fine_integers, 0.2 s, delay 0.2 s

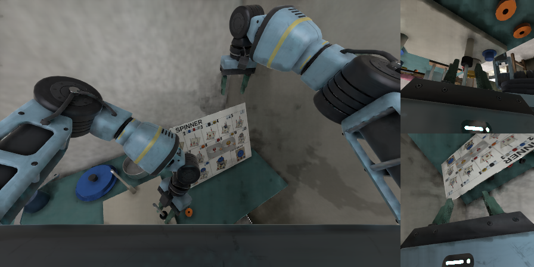R 621 -128 361, 0 0 -100, -12 99 0, 68. L 253 126 98, -43 43 -79, -71 -70 0, 37. Base. Camera 146 -1 634, 67 0 -74, 0 -100 0
62127,-12806,36125,-1925,31356,25,6769,25306,12608,9761,-25492,10605,8639,3732,0,0,0

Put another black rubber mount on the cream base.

62125,-12755,36109,-1927,31355,14,6769,25654,12316,16232,-28166,5359,9512,4332,-25,7,1
